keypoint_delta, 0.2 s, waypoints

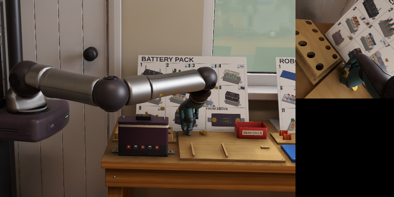R 142 459 1533, 0 100 0, -31 0 95, 11, tips 15 26 125, 16 60 125, 6 44 72, -10 40 64, -21 39 58. Base. Camera 475, 0 22 98, 100 -1 0

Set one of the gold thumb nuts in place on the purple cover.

R499488499497500510504500489t502515495i503485495m500500497r500500497l500500498 B500500500
